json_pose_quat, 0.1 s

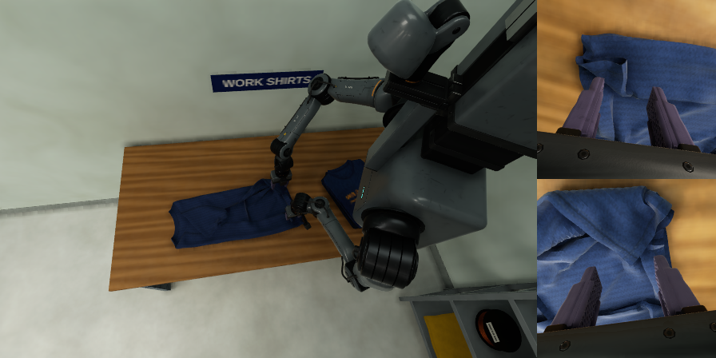R 343 -130 95, -4 5 -100, -81 -58 0, 58. L 224 -3 92, 3 -5 -100, 81 59 0, 48. Base. Camera 283 435 1271, 9 -44 -89, -93 -36 8
{"right": {"position": [0.343, -0.130, 0.095], "rotation": [0.014, -0.889, 0.456, 0.028], "gripper": 0.058}, "left": {"position": [0.224, -0.003, 0.092], "rotation": [0.026, 0.454, 0.890, -0.013], "gripper": 0.048}, "base": [0.000, 0.000, 0.000]}

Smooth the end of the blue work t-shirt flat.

{"right": {"position": [0.341, -0.128, 0.074], "rotation": [0.014, -0.890, 0.456, 0.018], "gripper": 0.055}, "left": {"position": [0.223, -0.004, 0.070], "rotation": [0.018, 0.455, 0.891, -0.007], "gripper": 0.051}}
